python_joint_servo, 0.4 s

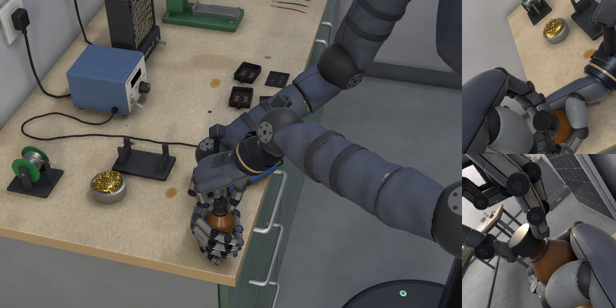R joints 10 14 -5 59 108 -66 -25, 497 -119 56, -17 98 -14, 98 18 0, 0, tips 15 42 119, 22 50 121, 5 46 121, -13 51 119, -29 78 110. L joints 65 2 -94 80 41 -53 46, 503 -165 119, -1 0 -100, -72 70 1, 20, tips 15 -28 124, 24 -64 126, 6 -63 125, -10 -40 59, -21 -40 53. Torso joints 857. Camera 861 527 941, -36 -65 -67, -87 49 -1
right.servo_j([0.176, 0.251, -0.079, 1.036, 1.890, -1.149, -0.430])
right.gripper.move(0.000)
right.move_thumb(0.015, 0.042, 0.119)
right.move_index(0.022, 0.050, 0.121)
right.move_middle(0.005, 0.046, 0.121)
right.move_ring(-0.013, 0.051, 0.119)
right.move_little(-0.029, 0.078, 0.110)
left.servo_j([1.141, 0.035, -1.635, 1.391, 0.710, -0.929, 0.810])
left.gripper.move(0.020)
left.move_thumb(0.015, -0.028, 0.124)
left.move_index(0.024, -0.064, 0.126)
left.move_middle(0.006, -0.063, 0.125)
left.move_ring(-0.010, -0.040, 0.059)
left.move_little(-0.021, -0.040, 0.053)
torso.move(0.857)

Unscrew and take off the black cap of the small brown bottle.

right.move_thumb(0.017, 0.065, 0.107)
right.move_index(0.019, 0.035, 0.114)
right.move_middle(0.005, 0.043, 0.120)
right.move_ring(-0.012, 0.050, 0.119)
left.servo_j([1.040, -0.125, -1.562, 1.326, 0.399, -1.412, 1.451])
left.gripper.move(0.005)
left.move_thumb(0.016, -0.040, 0.121)
left.move_index(0.023, -0.056, 0.124)
left.move_middle(0.006, -0.058, 0.123)
left.move_ring(-0.011, -0.042, 0.057)
left.move_little(-0.021, -0.040, 0.052)
